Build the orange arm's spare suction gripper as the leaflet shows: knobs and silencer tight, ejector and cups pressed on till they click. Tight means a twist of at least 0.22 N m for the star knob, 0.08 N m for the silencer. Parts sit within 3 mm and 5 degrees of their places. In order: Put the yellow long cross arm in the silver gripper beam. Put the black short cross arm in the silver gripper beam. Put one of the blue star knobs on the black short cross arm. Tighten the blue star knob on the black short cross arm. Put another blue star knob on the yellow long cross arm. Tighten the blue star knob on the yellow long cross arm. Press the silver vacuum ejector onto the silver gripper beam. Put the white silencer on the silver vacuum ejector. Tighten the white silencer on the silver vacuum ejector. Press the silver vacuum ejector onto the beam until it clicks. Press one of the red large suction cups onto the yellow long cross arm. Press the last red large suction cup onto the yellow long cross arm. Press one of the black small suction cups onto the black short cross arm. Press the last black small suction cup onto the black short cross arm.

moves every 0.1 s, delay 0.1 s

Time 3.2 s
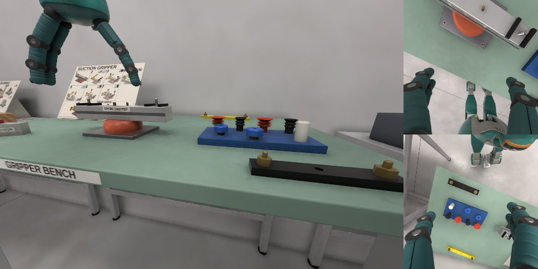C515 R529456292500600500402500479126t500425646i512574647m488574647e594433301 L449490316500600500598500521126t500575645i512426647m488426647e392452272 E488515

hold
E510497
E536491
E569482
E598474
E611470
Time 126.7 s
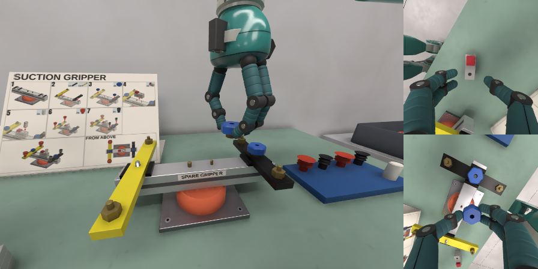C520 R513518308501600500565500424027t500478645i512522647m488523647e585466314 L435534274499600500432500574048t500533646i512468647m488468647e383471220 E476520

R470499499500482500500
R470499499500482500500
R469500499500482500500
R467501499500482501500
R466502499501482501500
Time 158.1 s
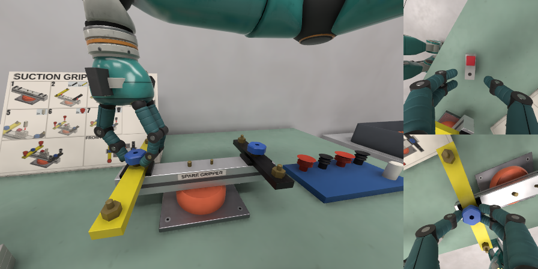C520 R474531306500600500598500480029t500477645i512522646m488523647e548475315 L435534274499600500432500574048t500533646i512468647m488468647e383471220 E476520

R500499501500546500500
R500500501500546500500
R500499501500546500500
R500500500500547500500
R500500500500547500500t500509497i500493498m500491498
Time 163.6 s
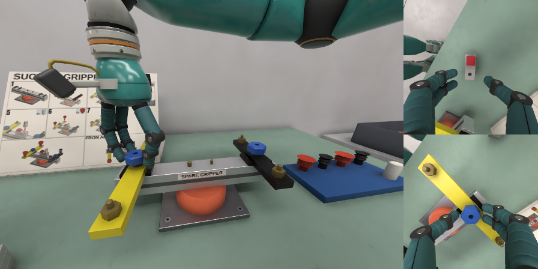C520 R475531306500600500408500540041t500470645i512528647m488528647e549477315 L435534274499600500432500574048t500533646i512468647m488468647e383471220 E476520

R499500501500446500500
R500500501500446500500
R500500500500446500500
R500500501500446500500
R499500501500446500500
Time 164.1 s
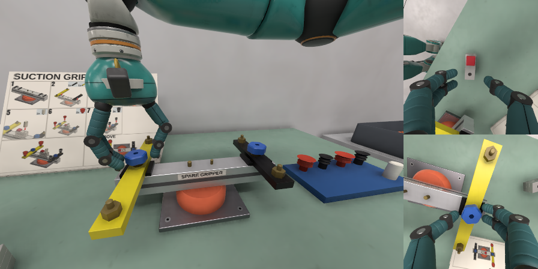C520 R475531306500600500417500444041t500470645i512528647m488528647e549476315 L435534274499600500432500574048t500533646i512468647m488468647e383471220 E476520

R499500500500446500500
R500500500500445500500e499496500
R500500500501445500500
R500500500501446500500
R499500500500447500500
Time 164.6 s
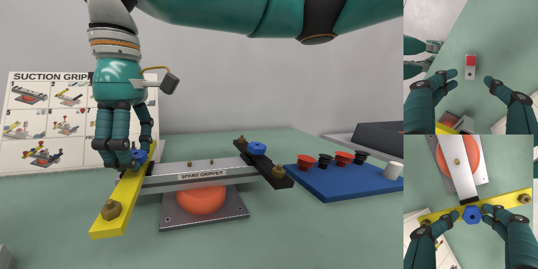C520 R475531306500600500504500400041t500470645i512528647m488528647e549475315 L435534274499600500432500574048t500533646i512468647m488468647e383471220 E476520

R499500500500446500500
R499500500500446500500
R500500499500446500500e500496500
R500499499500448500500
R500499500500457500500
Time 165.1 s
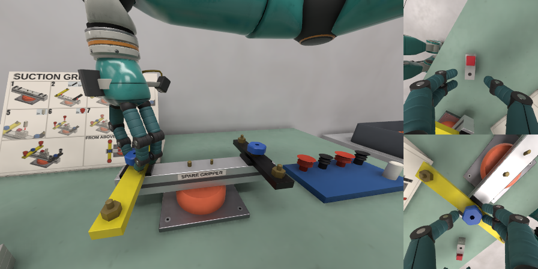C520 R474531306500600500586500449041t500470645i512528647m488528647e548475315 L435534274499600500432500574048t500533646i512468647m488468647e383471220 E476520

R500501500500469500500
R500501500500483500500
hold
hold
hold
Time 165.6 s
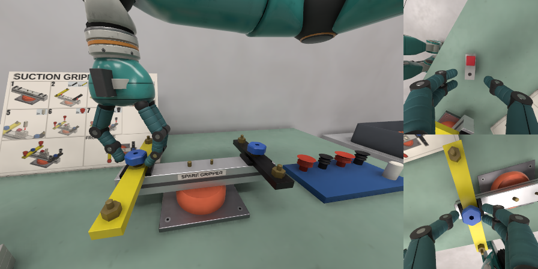C520 R474531306500600500600500496041t500470645i512528647m488528647e548475315 L435534274499600500432500574048t500533646i512468647m488468647e383471220 E476520

Rt500504500i500495500m500495500
hold
Rt500504500i500495500m500495500
Rt500504500i500495500m500495500
Rt500504500i500495500m500499500
Rt500504500i500495500
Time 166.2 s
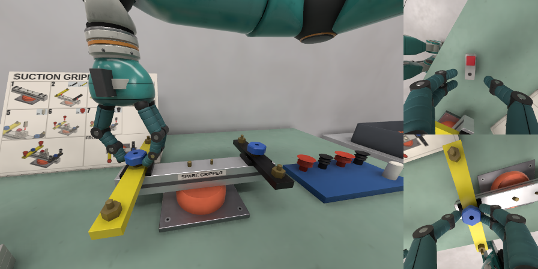C520 R474531306500600500600500495031t500475645i512523647m488524647e548475315 L435534274499600500432500574048t500533646i512468647m488468647e383471220 E476520

Rt500502499i500498499m500497499
Rt500506498i500495498m500492498
Rt500508497i500493497m500490497
Ri500493498m500491498
Rt500508498
hold
R499499500500505500500
R499499500500515500500
R499500500500527500500
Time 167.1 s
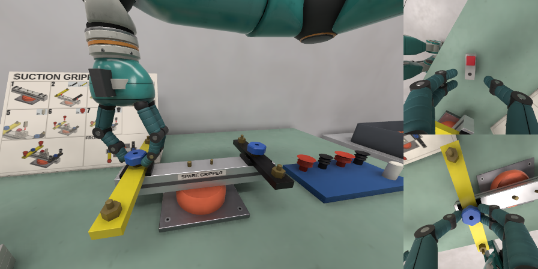C520 R474531306500600500599500485028t500477645i512521646m488523647e548475315 L435534274499600500432500574048t500533646i512468647m488468647e383471220 E476520

R500500500500538500500t500509497i500492498m500490497
R500500500500545500500t500510497i500491498m500489497
R499500501500548500500t500512496i500490497m500488496e500498500
R499500501500548500500
R499499501501548500500t500511496
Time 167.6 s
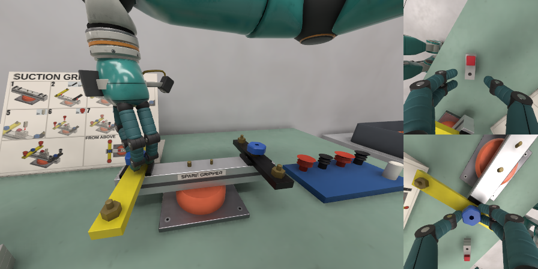C520 R475531306501600500558499419028t500477645i512521647m488523647e548475315 L435534274499600500432500574048t500533646i512468647m488468647e383471220 E476520

R500499501501548500500
R500499501500548500500
R500499501500548500500
R499499501500548500500e500498500
R499499501501548500500
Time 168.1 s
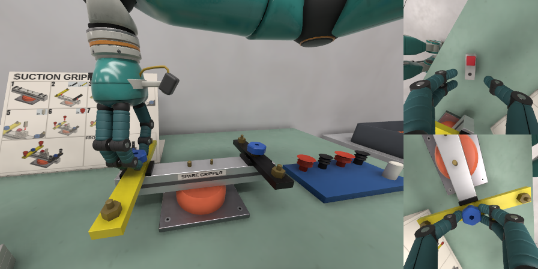C520 R475531306501600499473500404028t500477645i512521647m488522647e549476315 L435534274499600500432500574048t500533646i512468647m488468647e383471220 E476520

R500499502501548500500
R500499502500548500500
R500499502500548500500
R500499501501549500500e501498500
R500499501501548500500
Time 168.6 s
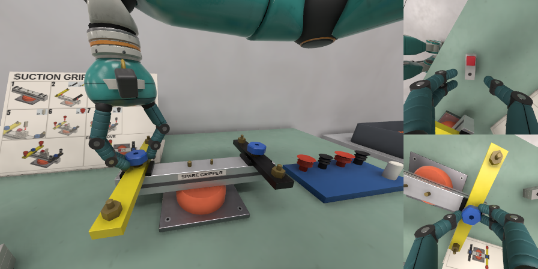C520 R475531306500600499412500452028t500477645i512521646m488522647e549476315 L435534274499600500432500574048t500533646i512468647m488468647e383471220 E476520

R500499501500548500500
R500499501500548500500
R500499501500548500500
R500499501500548500500e500498500
R501499501500548500500
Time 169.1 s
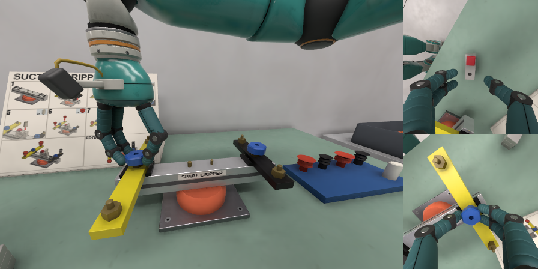C520 R475531305500600499407500538028t500477645i512521646m488522647e549477315 L435534274499600500432500574048t500533646i512468647m488468647e383471220 E476520

R501499501500548500500
R500499501500548499500
R500499501500548499500
R500499501500543500500
R501499501500533500500e501497501
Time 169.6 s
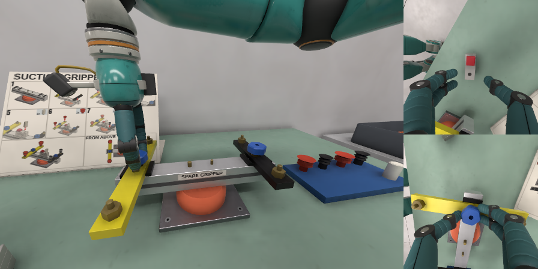C520 R475531305500600500477500597028t500476645i512520646m488522647e549478315 L435534274499600500432500574048t500533646i512468647m488468647e383471220 E476520

R501499500500521500500
R501499500500509500500
hold
hold
R501499500500503500500t500515495i500489496m500488496
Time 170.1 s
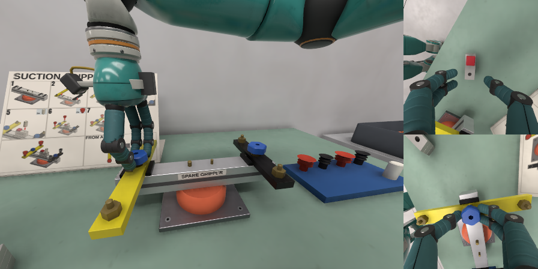C520 R475531305499600500496500600028t500476645i512520646m488522646e549477315 L435534274499600500432500574048t500533646i512468647m488468647e383471220 E476520

R501499500500506500500t500523491i500483494m500482494
R500499500500509500500t500524490i500482493m500480493
R500499500500511500500t500525489i500481493
R500499500500513500500m500480493
R500499500500513500500
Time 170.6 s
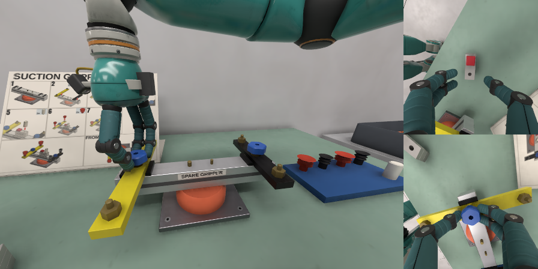C520 R474531305499600500513500599026t500477645i512520646m488521646e549477315 L435534274499600500432500574048t500533646i512468647m488468647e383471220 E476520

R500499500500511500500
R500499500500508500500
hold
hold
hold
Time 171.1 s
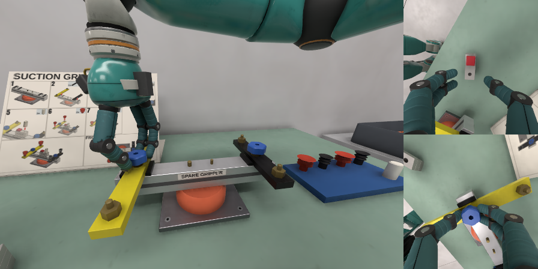C520 R474531305499600500525500597026t500477645i512520646m488521646e549477315 L435534274499600500432500574048t500533646i512468647m488468647e383471220 E476520

hold
R500498500
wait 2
R500498500500503500500
R500498500500506500500
R500498500500510500500
R500498500500512500500
R500498500500513500500
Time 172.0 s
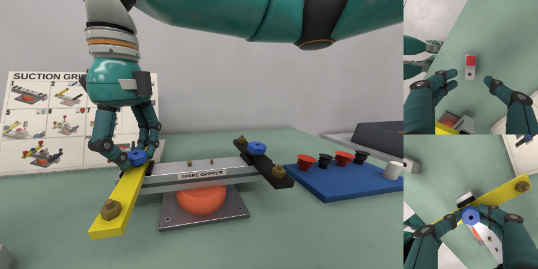C520 R474531305500600500533500594026t500477645i512520646m488521647e549477315 L435534274499600500432500574048t500533646i512468647m488468647e383471220 E476520

R500498500500513500500
R500498500500511500500
R500498500500508500500
hold
R500498500500502500500
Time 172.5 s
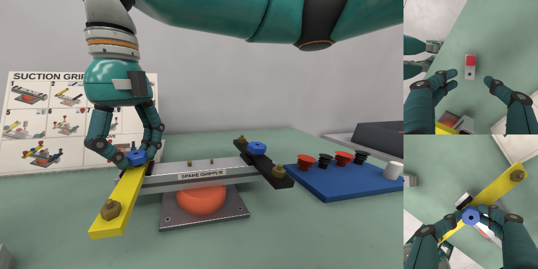C520 R474531305500600500551500586026t500477645i512520646m488521647e549477315 L435534274499600500432500574048t500533646i512468647m488468647e383471220 E476520

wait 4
R500497500
hold
hold
R501497500500503500500
R501497500500506500500
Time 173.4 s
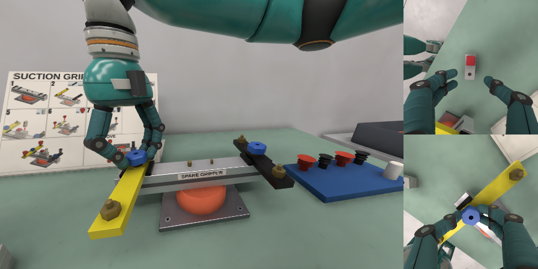C520 R474531305500600500553500585026t500477645i512520646m488521647e548477315 L435534274499600500432500574048t500533646i512468647m488468647e383471220 E476520

R501497500500510500500
R501497500500513500500
R500497500500514500500
R500497500500513500500
R500497500500511500500
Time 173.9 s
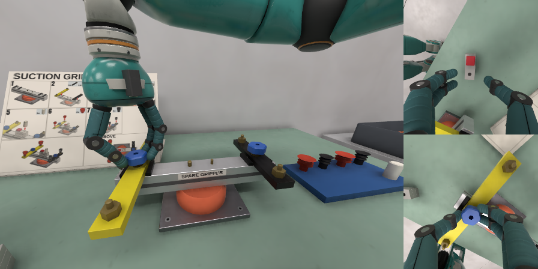C520 R474531305500600500570500572026t500477645i512519646m488521647e549478315 L435534274499600500432500574048t500533646i512468647m488468647e383471220 E476520

R500497500500508500500
R500497500500505500500
hold
hold
R500497499500504500500
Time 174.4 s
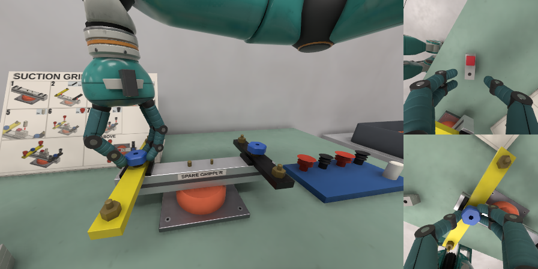C520 R474531305500600500574500567026t500477645i512519646m488521647e548478315 L435534274499600500432500574048t500533646i512468647m488468647e383471220 E476520

R501497499500507500500
R500497499500510500500e501496500
R500498500500513500500
R500498500500514500500
R500498499500514500500
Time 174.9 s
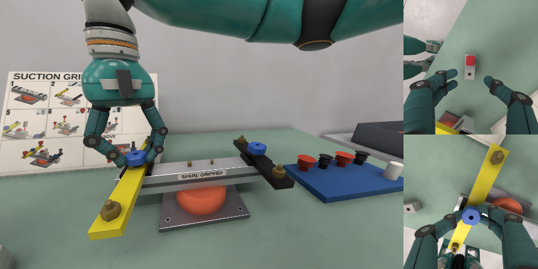C520 R470528302500600500583500556026t500477645i512519646m488521647e543474312 L430531270499600500432500573048t500533646i512468647m488468647e379468216 E476520

R500498499500512500500
R500498499500509500500
hold
hold
Rt500518493i500487495m500484494
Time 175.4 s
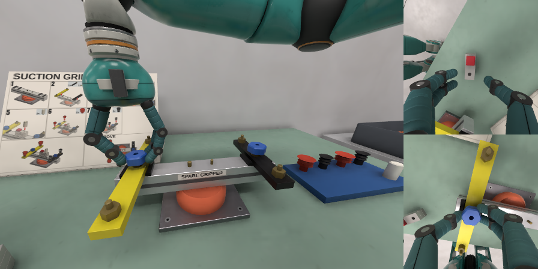C520 R470528302500600500590500544026t500478645i512519646m488522647e543475312 L430531270499600500432500573048t500533646i512468647m488468647e379468216 E476520

Rt500506498i500495498m500494498
Rt500499500i500501500m500501500
Rt500498500i500502500m500502500
Rt500497500i500503500m500503500
R501499499500501500500t500496500i500504500m500503500
Rt500494501i500508500m500505500
Rt500497501i500508500
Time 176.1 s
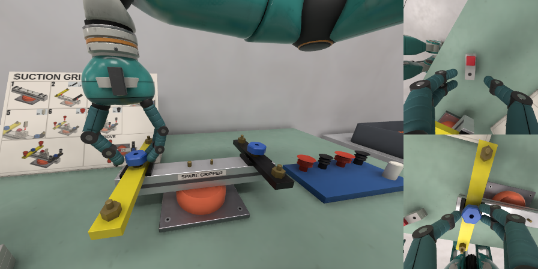C520 R474531305500600500591500541037t500472645i512525647m488527647e548478315 L435534274499600500432500574048t500533646i512468647m488468647e383471220 E476520

Rt500498500i500504500
hold
hold
hold
Rm500500499
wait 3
R500500500
R500501500
hold
R499501500
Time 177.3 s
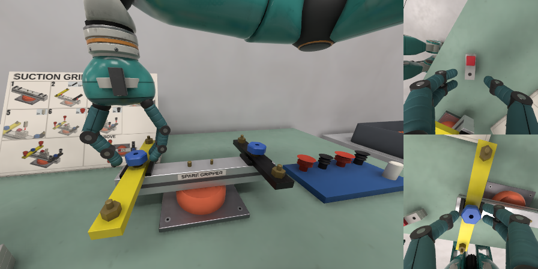C520 R474531305500600500591500541042t500470645i512529647m488529646e548478315 L435534274499600500432500574048t500533646i512468647m488468647e383471220 E476520

hold
R500500500
R500500500500498500500
R501500500500490500500
R501499500500480500500
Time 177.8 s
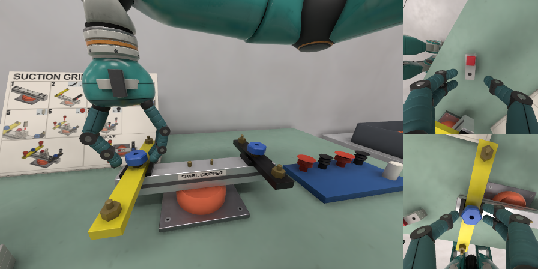C520 R474531305500600500591500542042t500470645i512529647m488529646e548478315 L435534274499600500432500574048t500533646i512468647m488468647e383471220 E476520

R500499500500467500500
R500499500500457500500
R500500500500453500500e501496500
R501500500500452500500
R501500500500453500500
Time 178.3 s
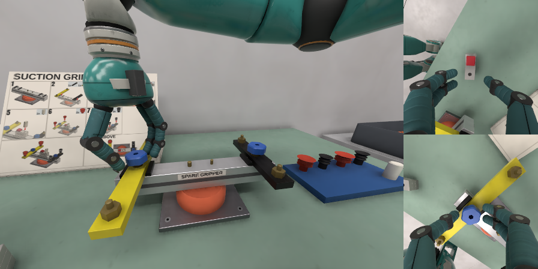C520 R475531305500600500540500592042t500470645i512529647m488529646e549477315 L435534274499600500432500574048t500533646i512468647m488468647e383471220 E476520

R501500499499454500500
R500499500500462500500
R500500501500472500500
R500500500500485500500
hold
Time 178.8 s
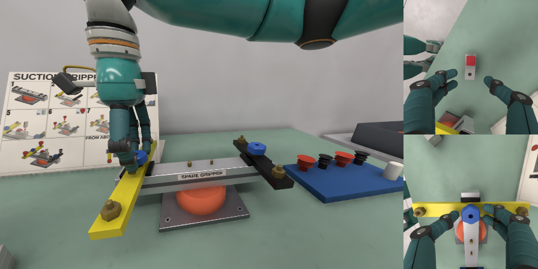C520 R475531306500600500473500596042t500470645i512529647m488529646e549477315 L435534274499600500432500574048t500533646i512468647m488468647e383471220 E476520

hold
hold
Rt500504500i500495500m500496500
hold
Rt500504500i500495500m500496500
Rt500504500i500495500m500496500
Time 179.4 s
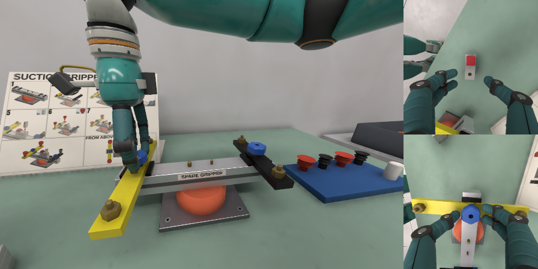C520 R475531305500600500472500596037t500473645i512526647m488527646e549477315 L435534274499600500432500574048t500533646i512468647m488468647e383471220 E476520

Rt500504500i500495500m500496500
Rt500499500i500495500m500496500
Ri500500499m500496500
Ri500500499m500496500
Rt500501500i500498499m500501500
Rt500511497i500491498m500494498
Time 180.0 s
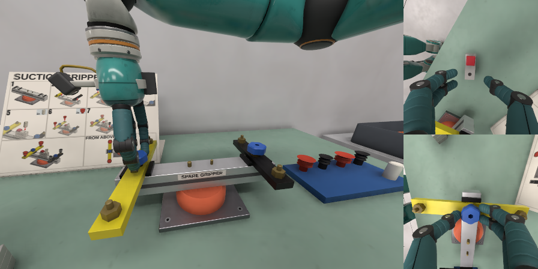C520 R475531305500600500472500596032t500474645i512522646m488522647e549477315 L435534274499600500432500574048t500533646i512468647m488468647e383471220 E476520

Rt500519494i500485496m500488496
Ri500485496m500487496
Rt500517494i500484495m500486496
Rt500520493i500482494m500485495
Rt500522491i500481493m500483494
Rt500524490i500479492m500482493
R500500500500502500500
R500500500500505500500
R499500500500510500500
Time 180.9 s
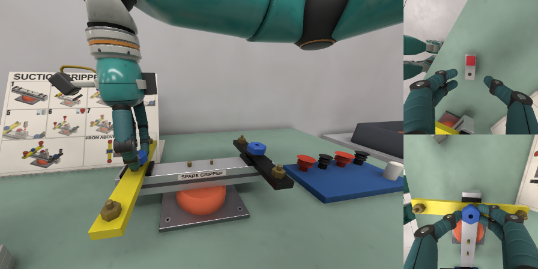C520 R475531305500600500474500597027t500477645i512520646m488520646e549477315 L435534274499600500432500574048t500533646i512468647m488468647e383471220 E476520

R499500500500514500500
R499500500500516500500
R500500500500517500500e500497501
R500499500500517500500
R501499500500517500500i500482493m500481493
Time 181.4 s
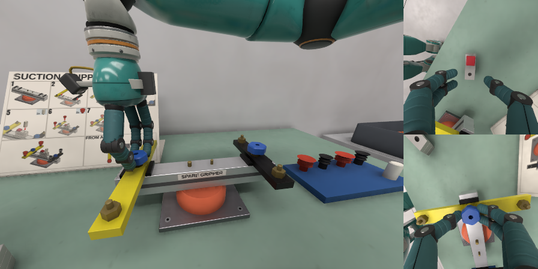C520 R474531305500600500499500600026t500477645i512519646m488521646e549477315 L435534274499600500432500574048t500533646i512468647m488468647e383471220 E476520

R501499500500515500500
R501500500500513500500
R502500500500509500500
hold
hold
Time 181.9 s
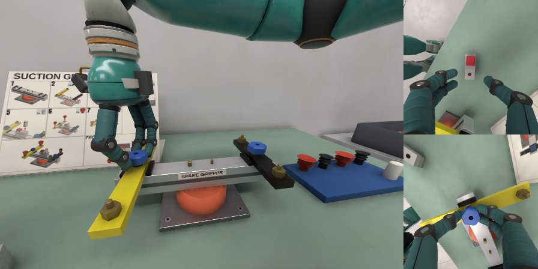C520 R474531305499600500518500598026t500477645i512518646m488521646e549477315 L435534274499600500432500574048t500533646i512468647m488468647e383471220 E476520

R502499500500508499500
R502499500500514499500
R502499499500515500500
R502499499500515500500
R502499499499510500500
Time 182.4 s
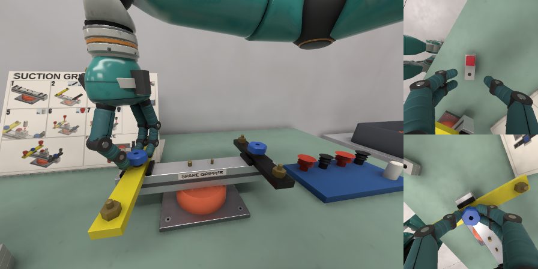C520 R474531306499600501536500593025t500477645i512516646m488522646e548477315 L435534274499600500432500574048t500533646i512468647m488468647e383471220 E476520

Ri500486494m500479492
hold
hold
R504499498500501499500t500512496i500493497m500489497
Rt500499500i500499500m500499500
Rt500498500i500501500m500501500
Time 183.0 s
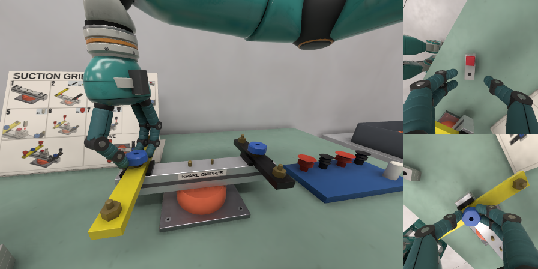C520 R469528302499600500538500592026t500477645i512517646m488523647e544474312 L430531270499600500432500573048t500533646i512468647m488468647e379468216 E476520

Rt500497500i500503500m500502500
R503500499t500497500i500503500m500503500
Rt500493500i500511500m500507500
Rt500493500i500512500m500506500
Rt500496501i500512500m500504500
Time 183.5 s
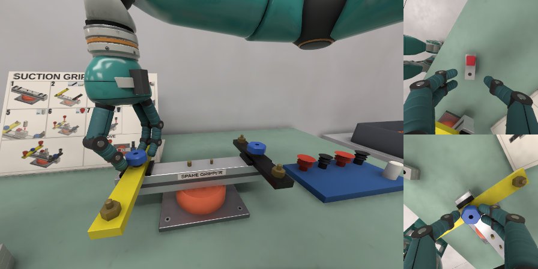C520 R474531305500600500540500592039t500471645i512524646m488528647e548477315 L435534274499600500432500574048t500533646i512468647m488468647e383471220 E476520

Rt500499500i500505500
Ri500501500
Ri500498500
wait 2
R500491499500497500500
R500481499500492500500
R505474500500487500500
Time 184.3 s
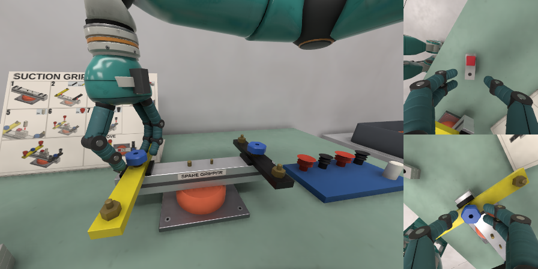C520 R474528305500600500537500593045t500468645i512531647m488530647e548475315 L435534274499600500432500574048t500533646i512468647m488468647e383471220 E476520

R513473501500484500500t500503500i500497500m500498500
R525481502500483500500m500497500
R536491504500483500500i500498500m500498500
R542497505500482500500t500504499i500497499m500496499e542496503
R545499506500482500500t500500501i500499500m500499500
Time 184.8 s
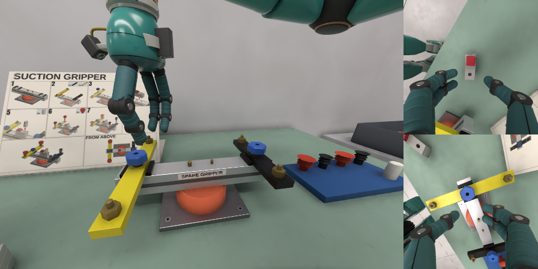C520 R485519306499600500511500599040t500471645i512528646m488528647e558471317 L435534274499600500432500574048t500533646i512468647m488468647e383471220 E476520

R545499505499483499500i500500501m500501500
R545501504499483499500t500498501i500501501m500501501
R544501505500482500500m500501500
R544500506500482500500
R544499506500483499500
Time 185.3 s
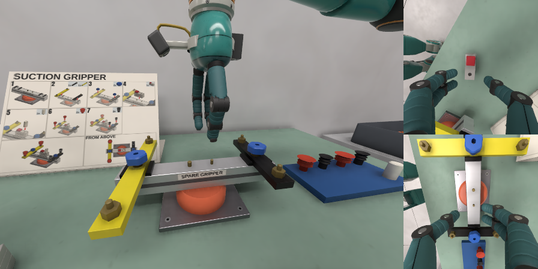C520 R509519309499600500477500597040t500471646i512528647m488528647e583470315 L435534274499600500432500574048t500533646i512468647m488468647e383471220 E476520

R544499506500483499500
R544499505500482499500
R544499505499482499500
R544499504499482500500
R545500504500482500500
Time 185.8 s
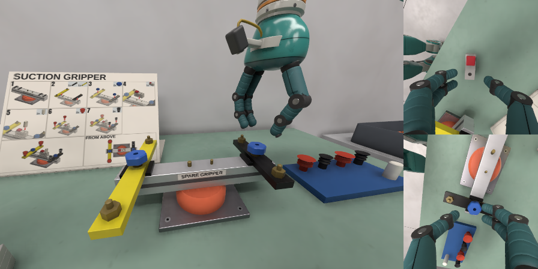C520 R533518312500600500447500585040t500471646i512528647m488528647e607467305 L435534274499600500432500574048t500533646i512468647m488468647e383471220 E476520

R544500504500483500500 L500503500
R544500505500483499500 L499507499
R543501504500482499500 L499511499
R543501504500482500500 L500513499500501500500
R545501504500482500500 L501514499
